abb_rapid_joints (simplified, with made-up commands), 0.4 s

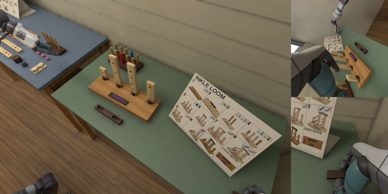R joints 102 51 -43 32 99 -71 -28, 891 -664 780, -3 44 -90, 100 8 0, 17, tips 25 32 133, 26 83 135, 9 55 92. L joints 153 94 -93 118 120 -62 -67, 612 429 1080, 58 0 -81, -14 98 -10, 37, tips 21 -19 153, 21 -97 155, 9 -54 93. Torso joints 281. Base. Camera 545 -456 1637, 36 46 -81, 76 -65 -3
T_ROB_R: MoveAbsJ [101.7,51.2,-42.9,31.9,99.0,-70.6,-28.3], v10, fine, tool0;
T_ROB_R: g_MoveTo 16.9;
T_ROB_R: Set_thumb [24.9,31.8,133.4];
T_ROB_R: Set_index [26.0,83.4,134.9];
T_ROB_R: Set_middle [8.8,54.8,92.4];
T_ROB_L: MoveAbsJ [153.1,93.7,-92.6,117.6,119.5,-61.9,-67.4], v10, fine, tool0;
T_ROB_L: g_MoveTo 36.5;
T_ROB_L: Set_thumb [21.2,-18.9,153.4];
T_ROB_L: Set_index [21.4,-97.3,154.8];
T_ROB_L: Set_middle [8.6,-54.3,92.8];
Set_torso [281.1];
Set_base [0.0,0.0,0.0];

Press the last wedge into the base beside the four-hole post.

T_ROB_R: MoveAbsJ [101.7,51.1,-42.8,31.7,99.0,-70.5,-28.5], v10, fine, tool0;
T_ROB_R: g_MoveTo 10.1;
T_ROB_R: Set_thumb [23.7,36.1,133.3];
T_ROB_R: Set_index [25.9,76.1,135.4];
T_ROB_R: Set_middle [8.9,54.8,92.5];
T_ROB_L: MoveAbsJ [153.1,93.7,-92.6,117.5,119.5,-61.9,-67.3], v10, fine, tool0;
T_ROB_L: Set_thumb [21.2,-19.0,153.4];
T_ROB_L: Set_index [21.4,-97.2,154.8];
T_ROB_L: Set_middle [8.6,-54.5,92.5];
